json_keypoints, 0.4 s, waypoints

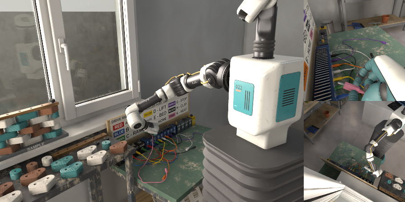R 118 -659 153, -16 -61 -77, -97 23 2, 1, tips 18 35 106, 18 57 107, 7 45 63, -11 43 56, -22 42 51. Base. Camera 689 579 783, -41 -86 -30, -90 44 -4
{"arm": {"points": [137.4, -585.7, 245.6, 128.1, -661.7, 152.6, 108.0, -657.0, 153.1], "thumb": [18.2, 35.1, 105.7], "index": [18.5, 57.0, 107.2], "middle": [6.5, 44.7, 62.6], "ring": [-10.5, 42.6, 55.8], "little": [-22.1, 42.1, 50.7]}, "base": [0.0, 0.0, 0.000]}

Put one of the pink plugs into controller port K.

{"arm": {"points": [123.4, -608.4, 271.4, 118.6, -699.8, 193.2, 99.0, -699.9, 197.0], "thumb": [18.4, 44.2, 100.6], "index": [20.5, 47.9, 102.1], "middle": [6.6, 44.7, 62.6], "ring": [-10.7, 42.8, 55.5], "little": [-21.7, 42.0, 50.7]}, "base": [-0.2, 0.0, 0.000]}
